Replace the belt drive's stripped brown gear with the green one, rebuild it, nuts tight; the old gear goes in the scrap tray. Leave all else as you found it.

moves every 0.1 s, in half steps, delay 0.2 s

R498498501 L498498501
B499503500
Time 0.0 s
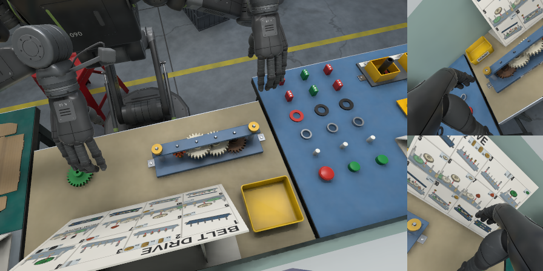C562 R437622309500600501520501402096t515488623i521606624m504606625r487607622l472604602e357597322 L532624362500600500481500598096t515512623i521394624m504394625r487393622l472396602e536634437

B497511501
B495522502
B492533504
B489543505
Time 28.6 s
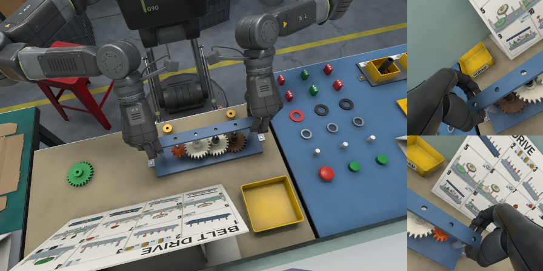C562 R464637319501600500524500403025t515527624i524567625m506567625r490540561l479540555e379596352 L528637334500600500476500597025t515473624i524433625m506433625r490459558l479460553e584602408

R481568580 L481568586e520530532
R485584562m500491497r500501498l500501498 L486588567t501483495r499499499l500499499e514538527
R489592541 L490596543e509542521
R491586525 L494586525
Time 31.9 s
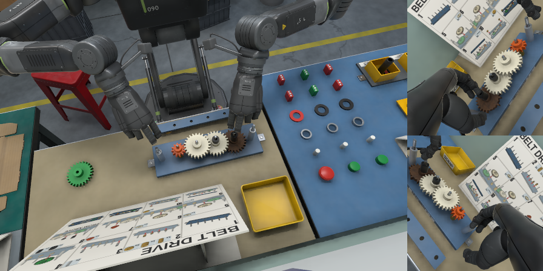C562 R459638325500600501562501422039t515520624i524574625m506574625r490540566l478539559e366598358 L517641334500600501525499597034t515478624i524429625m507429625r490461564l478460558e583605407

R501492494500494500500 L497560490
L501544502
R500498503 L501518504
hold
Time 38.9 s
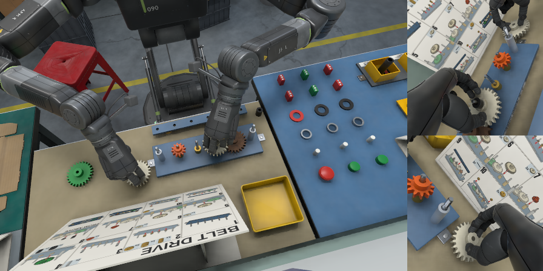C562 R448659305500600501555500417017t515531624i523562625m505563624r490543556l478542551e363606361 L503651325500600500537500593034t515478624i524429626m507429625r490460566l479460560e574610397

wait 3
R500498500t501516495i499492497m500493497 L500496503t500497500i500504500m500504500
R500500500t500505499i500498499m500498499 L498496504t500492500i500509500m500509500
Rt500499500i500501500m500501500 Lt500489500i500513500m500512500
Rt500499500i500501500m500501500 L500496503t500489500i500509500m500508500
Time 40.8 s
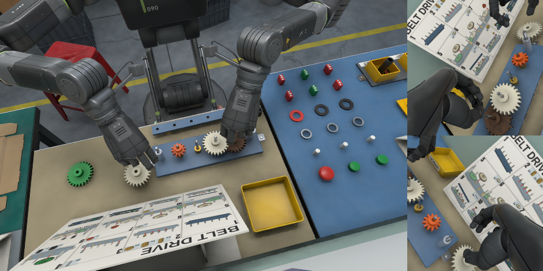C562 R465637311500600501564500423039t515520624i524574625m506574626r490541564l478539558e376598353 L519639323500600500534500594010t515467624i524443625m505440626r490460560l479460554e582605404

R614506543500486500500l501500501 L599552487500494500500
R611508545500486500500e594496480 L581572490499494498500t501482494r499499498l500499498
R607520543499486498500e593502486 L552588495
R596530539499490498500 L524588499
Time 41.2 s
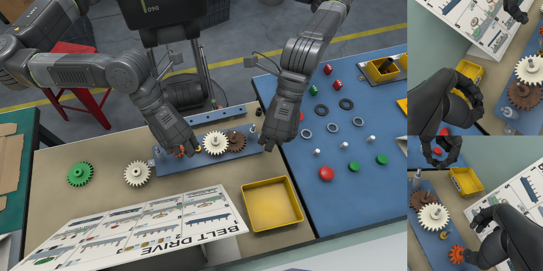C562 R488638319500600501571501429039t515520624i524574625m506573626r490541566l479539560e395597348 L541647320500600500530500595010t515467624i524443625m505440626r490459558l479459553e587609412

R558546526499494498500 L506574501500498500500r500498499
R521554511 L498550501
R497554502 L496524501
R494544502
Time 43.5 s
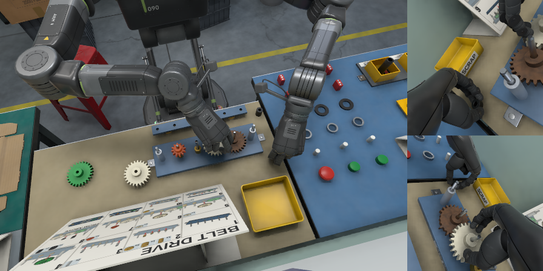C562 R504653325500600501575500434039t515520624i524574625m506573626r490541566l479539560e406604347 L546664319500600499528500596010t514467624i524444625m506440626r490457556l478458551e586615414

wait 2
R496502501t500504501i500497501m500495500 L497500502t501489496i499505498m500506497
R496506501t500509501i500491501m500489500 L494504505t500498500i500501500m500501500
Rt500511500i500489500m500487500 Lt500501500i500499500m500499500
R497506502t500505499i500495499m500499499 Lt500501500i500498500m500498500
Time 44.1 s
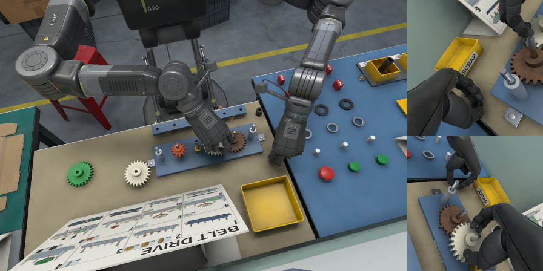C562 R504654325500600500575500434036t515521625i524573626m506571626r490541566l479539560e405604347 L546664319500600500528500596011t514468624i524444625m506440626r490457556l478458551e587615414

Rt501513497i499493498m500495498r500500498l500500499 Lt500501500i500498500m500498500
Rt502521493i499490497m499492496r500500497l500500497 L497500502t500502500i500497500m500497500
Rt503527491i498487496m499487495 L497482502t501508500i500489500m500491500r500502502l500501501
R498498501t503525491m499490496r500500497l501500497 L497458502t501515500i501481500m500485500r500501504l500501503
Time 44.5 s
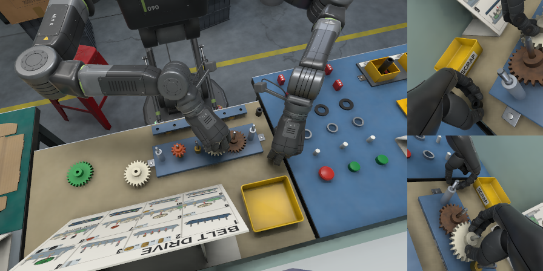C562 R503654325500600501575500434020t515529624i524564625m506563624r490541565l479539559e405604347 L546664320500600499528501596014t513469624i524442625m506438625r490457556l478458551e587615414

R498472501r500500497l501501498 L496422501500502500500t501511500i500486500m500489500r500503505l500501503
R498438501l501501498 L491402505t501504500i500494500m500495500r500501506l501501505
R498402501t502523492i498488496r500500497l500500498 L477394510500504500500i499500500
R493392501 L459404516500504500500m500501500r500500504l500500503
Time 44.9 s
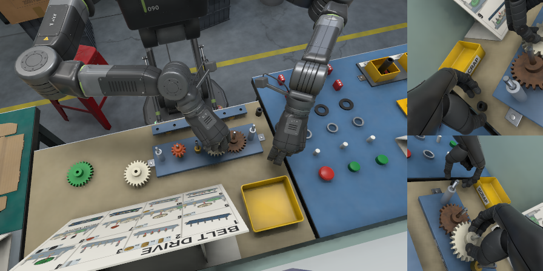C562 R503651325500600501575501434017t515530624i524564625m505561624r490541562l479540556e405602347 L546655320500600500529500596042t514482624i524425625m506425625r490460560l478460554e587611413

R461418502r500500497l500500498 L435428520500506500500l500500502e490466477
R421454503500502500500 L414454524502506499500r500500502l500500502
R394486504501504502500 L402480528502508499500
R388496506500506500500r499501498l500501498 L399498530500508500500r500500501
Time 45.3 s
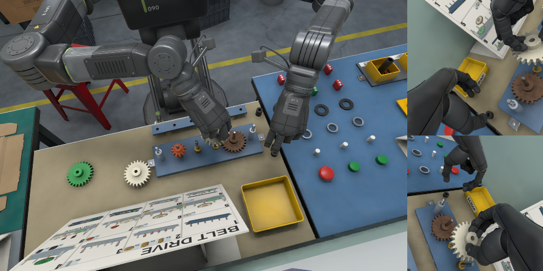C562 R499634325500600500575500434017t515531624i524564625m505561624r490541559l479540553e399594347 L537638323500600500532501595040t515480624i524426625m506426625r490460565l478460558e586604410

R391504509 L418528525500506500500l500501501
R395504511500504500500 L438554518500504500500
R395506508r500501499l500501499 L465572510
R395510505501504502500 L486576505
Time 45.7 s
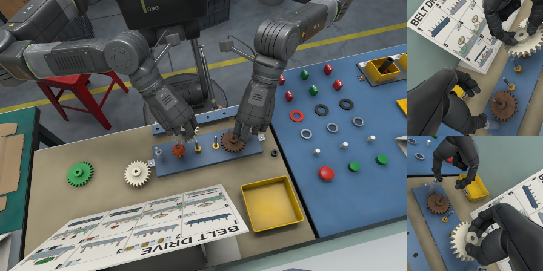C562 R477634326500600500573500431017t515531624i524564625m505561624r490541557l478541551e379596352 L519640328500600500536500593040t515480624i524426625m506426625r490460566l478461559e582607406

R395516505501504502500 L500570503l501500500e501528507
R398526509501506502500 L502558503
R411548509 L501534502
R425570508 L500514503
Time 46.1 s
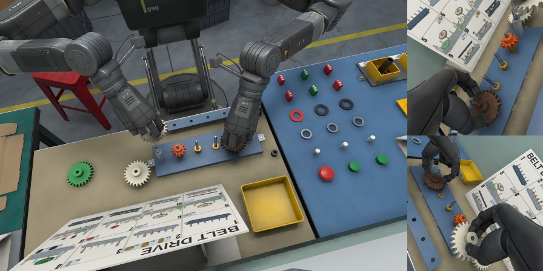C562 R457637327500600500571500429017t515531624i524564625m505561624r490542556l478542551e360598362 L516655328500600500537500593040t515480624i524426625m506426625r490460566l479461560e582613406

R454584506501502502500
R475584504
R494568502500502500500e493520508
R500546503 Lt500499501
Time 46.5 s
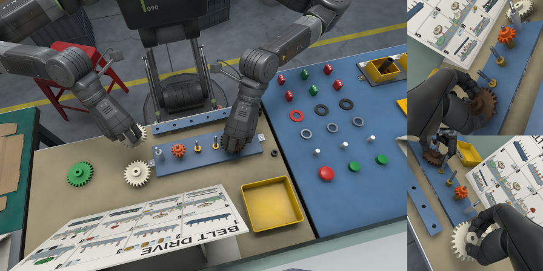C562 R444651329500600501569501428017t515531624i524564625m505561624r490542556l478542551e351605370 L516657328500600499537501593040t515481624i523427625m506426625r490460566l479461560e582613406

R501522502
Lt500498501
hold
Li501499501m501499501
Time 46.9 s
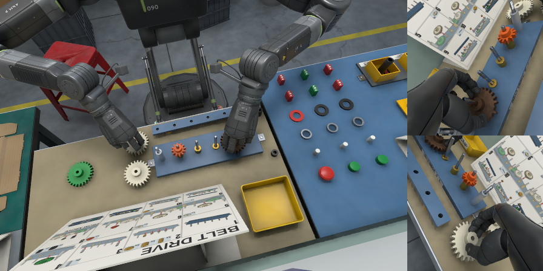C562 R443659329500600501569500428017t515531624i524564625m505561624r490542556l478542551e351606370 L516657328500600499537501593039t515481625i523427625m506426625r490460566l479461560e582613406

hold
Rt501523492r500501500 L501512502
L501516502t500499499
L501520502
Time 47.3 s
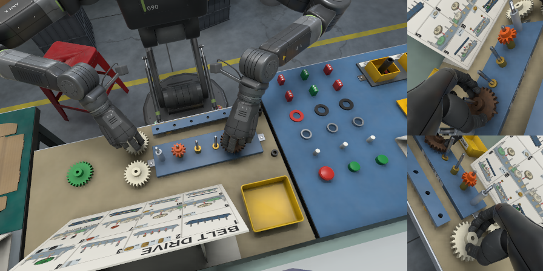C562 R443659329500600501569500428017t515531624i524564625m505561624r490543556l478542551e351606370 L516657328500600499537501593039t515481625i524427626m507427625r490460566l479461560e582613406

Li500498500
hold
Lt500497500
Li500497500m500498500
R502500499
hold
Lt501497500m499498501
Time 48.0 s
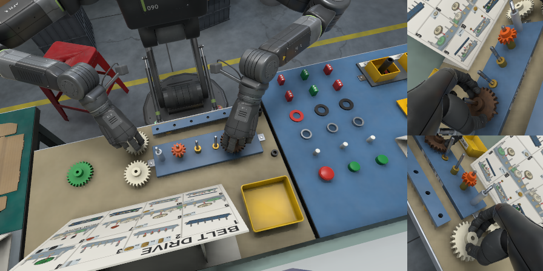C562 R443659329500600500569500428017t515531624i524564625m505561624r490543556l478542551e351606370 L516657328500600499537501593040t515481624i524427625m507427625r490460566l479461560e582613406

Li500497500
hold
Lt501496500
L502518503
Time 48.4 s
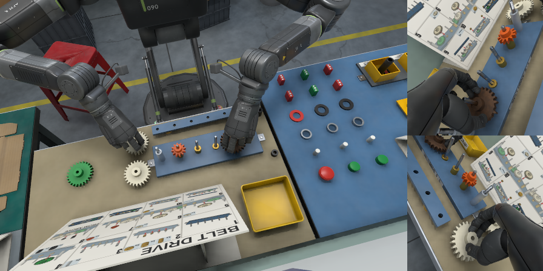C562 R443659329500600501569501428017t515531624i524564625m505561624r490543556l478542551e351606370 L516657328500600499537501593040t515481624i524426625m506426625r490460566l479461560e582613406

Li500498501
Rt500521492 Li500497501m501498501
Rt500510497i499494498m500495498 L501520502t500493500i500504500m501505500
R499502498t500499500i500501500m500500501 L503522500t500488500i500510500m501511500
Rm500501500 L503524500i500512500m500511500
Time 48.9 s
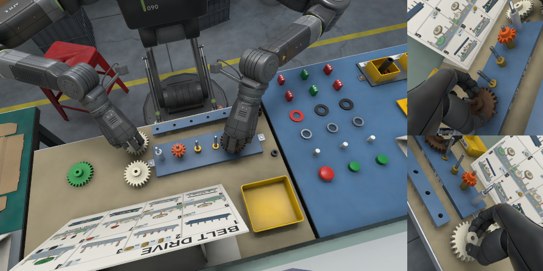C562 R443659329500600501569501428017t515531624i524564625m505561624r490543556l478542551e351606370 L516657328500600499537501593040t515481624i524425625m506426625r490460566l479461560e582613406

Rt500499500i500502500m500502500 Lt500486499i500512500m500510500
Rt500498500i500502500m500502499 Lt500493499i500506499m500505500
Rt500496500i500503500m500503500 Lt500492499i500506500m500499500
R500490500t500489500i500509500m500510500r500499504l500499501
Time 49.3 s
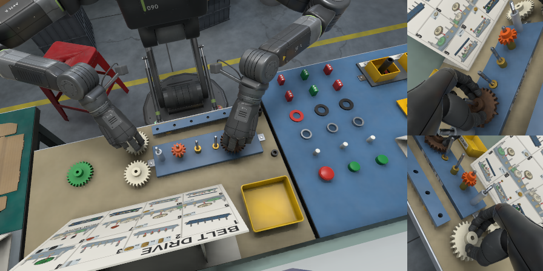C562 R443659329500600501569500428021t515529624i524566625m505564625r490543556l478542551e351606370 L516657328500600499537501593023t515474625i524436626m507437625r490460566l479461560e582614406

R500470500t500488501i500511501m501509501l501498505 Lt501493498i499502499m500503499
R483456488500504500500t500492500i500508500r500497504l500498504 L504502505t501483495i498506497m499509497r500500498l500500498
R455454474500510500500t500499500i500501500r500499505l501498504 L504466505t503474491i498511496m499513495r500500497
R429468461500518500500i500498500r500499505l500499505 L504420502t502475492m499514495l501500497
